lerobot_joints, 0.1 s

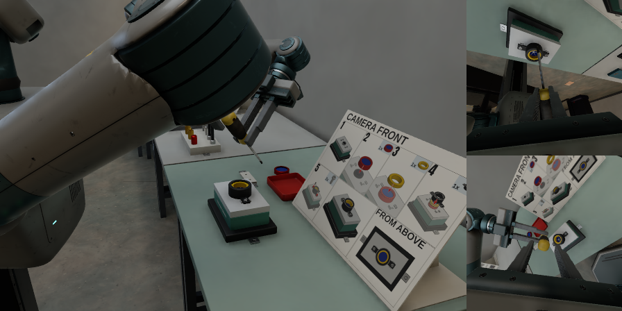R joints 120 19 -77 125 -91 75 -28, 459 93 308, 45 45 -77, -45 -63 -64, 56. L joints 111 42 -101 92 152 -89 95, 505 140 231, -52 -51 -69, 71 -71 0, 24. Torso joints 603. Base. Camera 449 -659 511, 3 93 -37, 100 -4 -1
{"right_j1.pos": 120.0, "right_j2.pos": 19.3, "right_j3.pos": -76.9, "right_j4.pos": 125.4, "right_j5.pos": -90.8, "right_j6.pos": 75.0, "right_j7.pos": -27.5, "right_grip.pos": 43, "left_j1.pos": 111.1, "left_j2.pos": 42.1, "left_j3.pos": -100.8, "left_j4.pos": 92.0, "left_j5.pos": 152.0, "left_j6.pos": -89.4, "left_j7.pos": 94.7, "left_grip.pos": 18, "t1.pos": 603.2, "forward.pos": 0.0, "left.pos": 0.0, "turn_left.pos": 0.0}

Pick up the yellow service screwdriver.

{"right_j1.pos": 119.6, "right_j2.pos": 18.7, "right_j3.pos": -77.5, "right_j4.pos": 125.1, "right_j5.pos": -91.7, "right_j6.pos": 74.9, "right_j7.pos": -54.3, "right_grip.pos": 43, "left_j1.pos": 111.1, "left_j2.pos": 42.1, "left_j3.pos": -100.8, "left_j4.pos": 91.9, "left_j5.pos": 152.1, "left_j6.pos": -89.4, "left_j7.pos": 94.7, "left_grip.pos": 0, "t1.pos": 603.2, "forward.pos": 0.1, "left.pos": 0.0, "turn_left.pos": 0.0}
